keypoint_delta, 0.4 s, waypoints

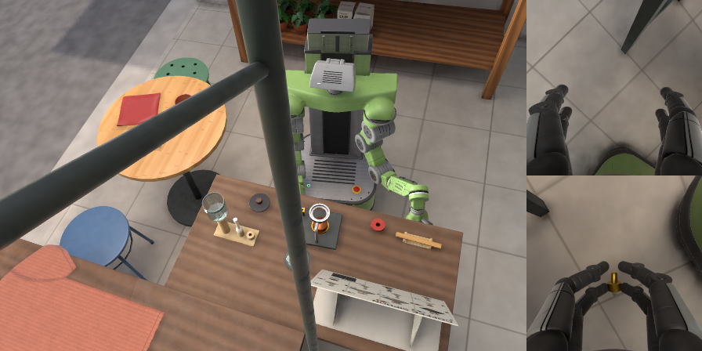R -105 2107 999, -15 98 14, 71 1 71, 12, tips 19 -14 147, 18 13 147, -18 16 147, -18 -16 147. L 462 1920 882, 5 95 -30, -91 -8 -42, 126, tips 18 74 147, 18 -74 147, -18 -74 147, -18 74 147. Base. Camera 2273, -11 83 55, 99 13 0

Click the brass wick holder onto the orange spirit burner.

R492459529498499480486499499t500500500i500500500m500486495r500514495 B500500500
